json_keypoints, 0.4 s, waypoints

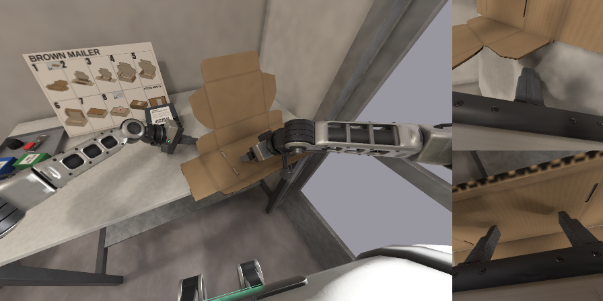R 438 -192 875, 52 17 -84, -31 95 0, 96. L 543 14 875, 22 -80 -56, -15 54 -83, 0. Base. Head -12 48. Camera 117 -17 1277, 66 -14 -74, -21 -98 0
{"right": {"points": [375.9, -212.4, 975.8, 456.0, -247.6, 875.2, 420.0, -136.9, 875.1]}, "left": {"points": [517.0, 109.7, 942.6, 541.7, 19.3, 866.9, 544.7, 8.5, 883.5]}, "base": [0.0, 0.0, 0.000], "head": [-0.210, 0.837]}

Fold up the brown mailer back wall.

{"right": {"points": [370.5, -214.3, 1009.9, 450.4, -247.3, 909.2, 414.4, -139.8, 909.3]}, "left": {"points": [517.0, 110.0, 942.3, 541.8, 19.7, 866.6, 544.7, 8.8, 883.1]}, "base": [0.1, 0.0, 0.000]}
